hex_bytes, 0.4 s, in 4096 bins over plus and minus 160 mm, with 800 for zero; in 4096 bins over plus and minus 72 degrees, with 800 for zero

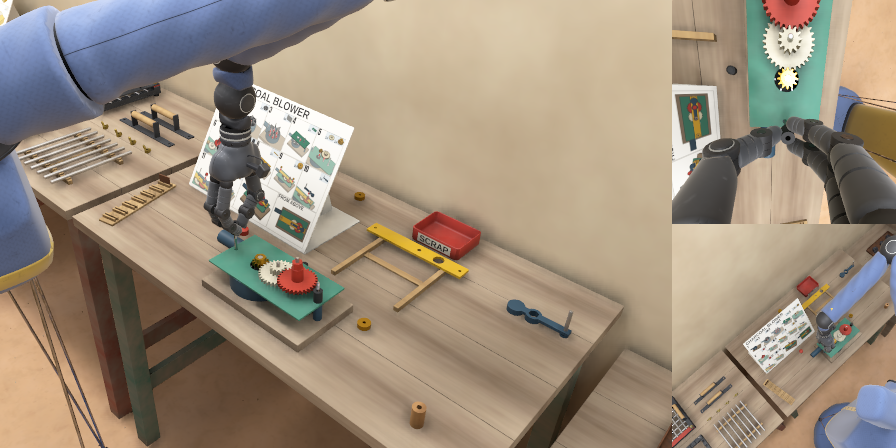R -174 756 1119, -3 100 -6, -68 -6 -73, 4, tips 0 -13 177, 15 12 178, -15 15 178. Base. Camera 889, 2 56 83, 100 -4 0

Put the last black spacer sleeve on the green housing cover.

8067FD85A800800800FFF800800800800800800800800800800800800
